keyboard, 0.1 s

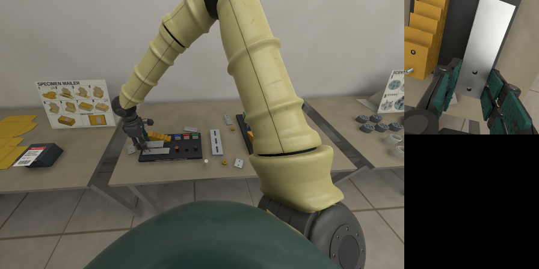R -308 546 444, 0 100 0, 6 0 -100, 40. Base. Head -28 47. Camera 653, 0 73 68, 100 0 0

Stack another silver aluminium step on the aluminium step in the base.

> f3 x12
